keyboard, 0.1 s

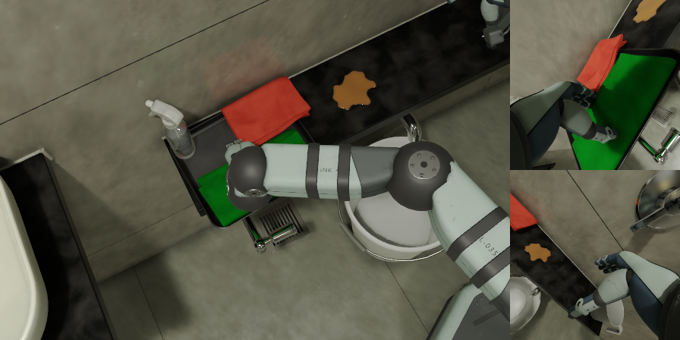R 269 764 555, 0 100 0, -44 0 90, 81, tips 13 -10 103, 18 89 104, 3 89 105, -11 90 102. L -93 987 403, -1 100 0, 25 0 -97, 66, tips 13 -1 104, 17 -79 105, 3 -79 106, -11 -79 102. Camera 1629, -8 92 38, 100 9 0

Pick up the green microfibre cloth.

L> f3 w1 middle -1 0 0
